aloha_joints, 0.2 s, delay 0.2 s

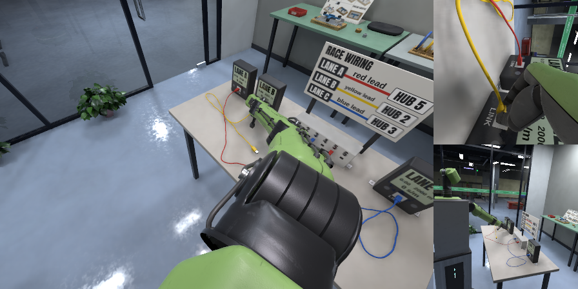R joints 8 55 38 -18 2, 358 -815 59, -21 -77 -60, 97 -26 0, 2, tips 16 34 124, 16 57 126, 7 45 63, -10 43 56. Torso joints 749. Base. Head -54 52. Camera 94 -62 698, 36 -50 -78, -81 -58 0
[0.147, 0.961, 0.656, -0.310, 0.042, 0.02, 0.016, 0.034, 0.124, 0.016, 0.057, 0.126, 0.007, 0.045, 0.063, -0.010, 0.043, 0.056, 0.749, 0.000, 0.000, 0.000, -0.948, 0.901]

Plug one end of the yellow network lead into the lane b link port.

[0.172, 0.959, 0.612, -0.277, 0.023, 0.00, 0.019, 0.061, 0.113, 0.021, 0.030, 0.112, 0.007, 0.044, 0.063, -0.010, 0.043, 0.056, 0.749, 0.000, 0.000, 0.000, -0.948, 0.901]
